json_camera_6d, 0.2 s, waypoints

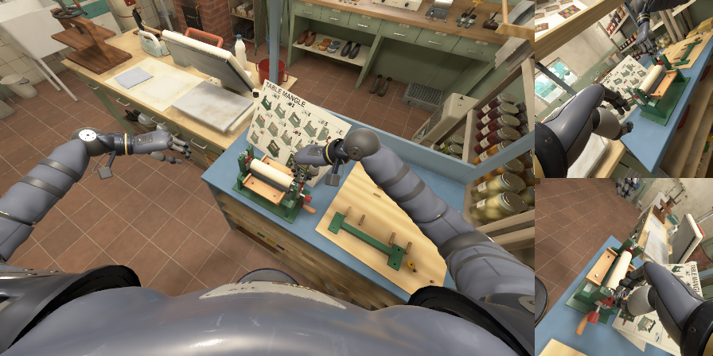R 113 -7 614, 0 52 85, -85 -45 28, 8, tips 15 34 124, 24 57 125, 6 57 125, -10 43 56, -22 42 50. L -275 -64 622, 41 34 85, -84 50 20, 20, tips 15 -30 125, 24 -64 126, 7 -64 126, -10 -40 66, -22 -39 59. Base. Camera 747, 0 -52 -85
{"right": {"position": [0.113, -0.007, 0.614], "rotation": [-0.533, 0.722, -0.442, -0.846, -0.452, 0.283], "gripper": 0.008, "thumb": [0.015, 0.034, 0.124], "index": [0.024, 0.057, 0.125], "middle": [0.006, 0.057, 0.125], "ring": [-0.010, 0.043, 0.056], "little": [-0.022, 0.042, 0.050]}, "left": {"position": [-0.275, -0.064, 0.622], "rotation": [0.352, 0.798, -0.489, -0.844, 0.497, 0.203], "gripper": 0.020, "thumb": [0.015, -0.030, 0.125], "index": [0.024, -0.064, 0.126], "middle": [0.007, -0.064, 0.126], "ring": [-0.010, -0.040, 0.066], "little": [-0.022, -0.039, 0.059]}, "base": [0.000, 0.000, 0.000]}

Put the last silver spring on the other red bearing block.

{"right": {"position": [0.113, -0.003, 0.622], "rotation": [-0.533, 0.730, -0.428, -0.846, -0.459, 0.270], "gripper": 0.000, "thumb": [0.016, 0.045, 0.120], "index": [0.022, 0.051, 0.123], "middle": [0.006, 0.053, 0.123], "ring": [-0.010, 0.043, 0.056], "little": [-0.021, 0.042, 0.050]}, "left": {"position": [-0.275, -0.064, 0.622], "rotation": [0.352, 0.798, -0.489, -0.844, 0.497, 0.203], "gripper": 0.020, "thumb": [0.015, -0.029, 0.125], "index": [0.024, -0.064, 0.126], "middle": [0.007, -0.065, 0.126], "ring": [-0.010, -0.040, 0.065], "little": [-0.021, -0.039, 0.059]}, "base": [0.000, 0.000, 0.000]}
